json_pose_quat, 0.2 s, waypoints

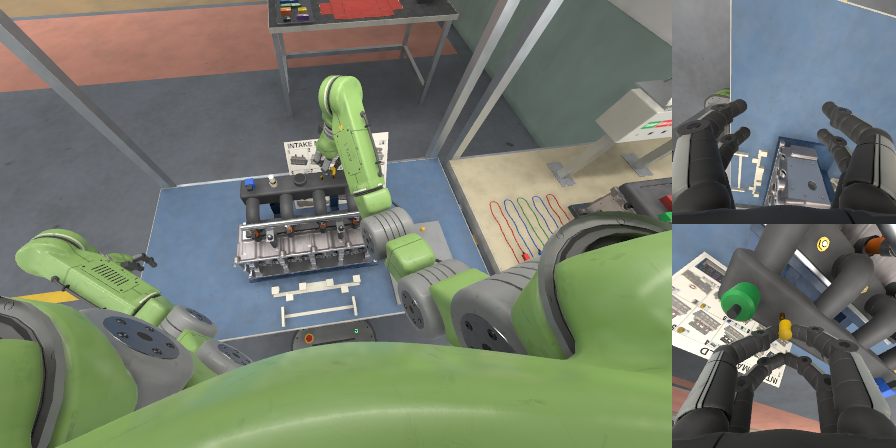R 592 -59 355, 13 11 -99, -62 78 0, 7, tips 18 -10 146, 18 13 145, -18 5 145, -18 -5 145. L 335 517 237, 0 -1 -100, 98 18 0, 84, tips 18 50 146, 18 -50 147, -18 -50 147, -18 50 147. Base. Camera 95 -8 936, 45 -7 -89, -14 -99 0
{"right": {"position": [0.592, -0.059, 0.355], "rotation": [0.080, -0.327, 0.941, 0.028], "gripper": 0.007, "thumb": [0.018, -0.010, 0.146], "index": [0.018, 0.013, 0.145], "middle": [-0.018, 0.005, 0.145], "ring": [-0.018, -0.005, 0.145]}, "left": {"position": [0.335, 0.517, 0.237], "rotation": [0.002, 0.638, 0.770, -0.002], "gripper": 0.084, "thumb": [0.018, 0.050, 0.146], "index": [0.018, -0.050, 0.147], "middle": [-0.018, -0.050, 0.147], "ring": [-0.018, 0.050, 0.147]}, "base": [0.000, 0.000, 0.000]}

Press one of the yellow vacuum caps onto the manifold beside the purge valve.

{"right": {"position": [0.593, -0.060, 0.355], "gripper": 0.000, "thumb": [0.018, 0.016, 0.130], "index": [0.018, -0.023, 0.123], "middle": [-0.018, -0.029, 0.121], "ring": [-0.018, 0.029, 0.121]}, "left": {"position": [0.335, 0.518, 0.237]}}
